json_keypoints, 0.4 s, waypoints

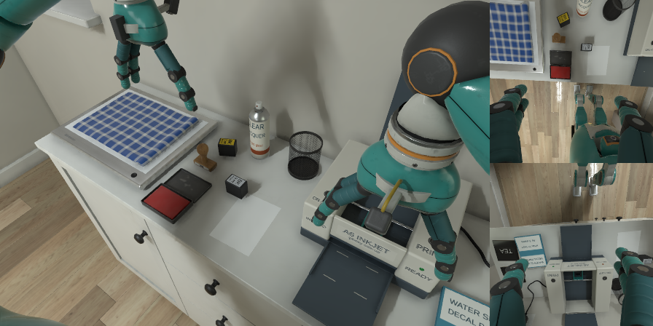R 440 -191 1073, 0 0 -100, 0 100 0, 126, tips 0 -75 146, 12 74 147, -12 74 147. L 476 214 1133, 0 0 -100, 0 -100 0, 126, tips 0 75 146, 12 -74 147, -12 -74 147. Camera 179 -197 1422, 56 44 -70, 58 -81 -5
{"right": {"points": [439.3, -190.5, 1193.2, 439.5, -263.6, 1073.2, 439.5, -117.5, 1073.2], "thumb": [0.0, -74.9, 145.6], "index": [11.5, 73.6, 146.8], "middle": [-11.5, 73.6, 146.7]}, "left": {"points": [476.1, 214.2, 1253.0, 476.2, 141.1, 1133.0, 476.2, 287.2, 1132.9], "thumb": [0.0, 74.8, 145.5], "index": [11.5, -73.8, 146.6], "middle": [-11.5, -73.8, 146.6]}}

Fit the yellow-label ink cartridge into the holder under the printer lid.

{"left": {"points": [490.4, 224.3, 1237.5, 487.5, 162.7, 1118.7, 498.8, 281.0, 1116.5], "thumb": [0.0, 59.0, 145.9], "index": [11.5, -54.5, 147.0], "middle": [-11.5, -54.5, 147.0]}}
